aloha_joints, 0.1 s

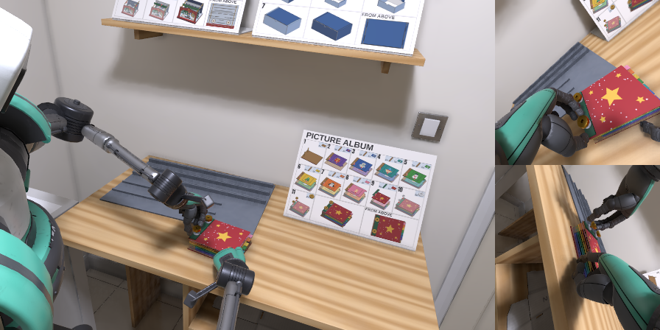R joints 43 18 -67 84 56 -34 -46, 477 123 0, 40 20 -90, 0 98 22, 0, tips 33 78 94, 28 110 121, 6 40 64, -10 37 59, -22 37 54. L joints 65 67 -88 125 28 -89 109, 427 280 68, 4 3 -100, -73 -68 -5, 30, tips 15 -24 124, 24 -69 125, 6 -69 125, -10 -40 66, -21 -39 60. Torso joints 298. Base. Camera 171 -475 679, 42 78 -45, 89 -44 8
[1.140, 1.167, -1.529, 2.187, 0.492, -1.549, 1.900, 0.31, 0.015, -0.024, 0.124, 0.024, -0.069, 0.125, 0.006, -0.069, 0.125, -0.010, -0.040, 0.066, -0.021, -0.039, 0.060, 0.755, 0.306, -1.168, 1.467, 0.983, -0.601, -0.804, 0.00, 0.033, 0.078, 0.094, 0.028, 0.110, 0.121, 0.006, 0.040, 0.064, -0.010, 0.037, 0.059, -0.022, 0.037, 0.054, 0.298, 0.000, 0.000, 0.000]

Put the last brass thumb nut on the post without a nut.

[1.139, 1.057, -1.496, 2.112, 0.573, -1.749, 2.085, 0.31, 0.015, -0.024, 0.124, 0.023, -0.069, 0.125, 0.007, -0.070, 0.126, -0.010, -0.040, 0.066, -0.021, -0.039, 0.060, 0.755, 0.304, -1.168, 1.467, 0.975, -0.604, -0.799, 0.00, 0.033, 0.078, 0.094, 0.029, 0.110, 0.121, 0.006, 0.040, 0.064, -0.010, 0.037, 0.059, -0.022, 0.037, 0.055, 0.298, 0.000, 0.000, -0.001]
